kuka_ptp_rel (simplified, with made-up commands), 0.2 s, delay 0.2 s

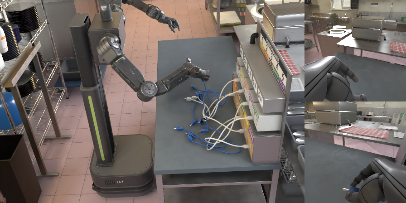R joints 39 29 -48 89 52 -47 46, 583 -39 78, -6 62 -78, 99 10 0, 5, tips 13 26 104, 13 50 106, 5 38 53, -8 35 47, -18 34 43. L joints 36 107 -52 135 38 -33 122, 446 356 228, 42 -50 -76, -77 -64 0, 17, tips 13 -19 104, 13 -60 105, 5 -37 62, -8 -34 56, -18 -33 50. Torso joints 722. Base. Camera 412 -1928 1178, -7 83 -55, 100 2 -9

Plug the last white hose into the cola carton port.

R: PTP_REL {A1 0.46, A2 -2.99, A3 -0.58, A4 -5.94, A5 -1.87, A6 3.14, A7 0.17}
R: GRIP(0.0)
L: PTP_REL {A1 0.02, A2 -0.03, A3 -0.09, A4 0.02, A5 -0.14, A6 -0.01, A7 0.09}
